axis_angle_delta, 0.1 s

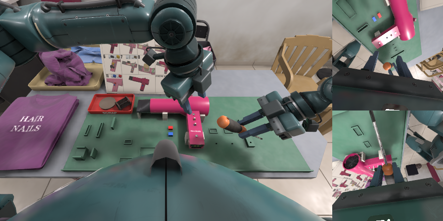R 316 -223 151, 1 63 -77, -100 0 -1, 27. L 351 -75 235, 11 -30 -95, 70 -65 29, 50. Base. Head 0 52. Camera 105 0 507, 62 0 -78, 0 -100 0

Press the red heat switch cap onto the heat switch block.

right position: -0.8 -1.6 -1.7; rotation: -1.00 0.06 -0.03 9.0; gripper: 0.0
left position: 0.6 1.6 -1.3; rotation: 0.41 0.29 0.87 19.0
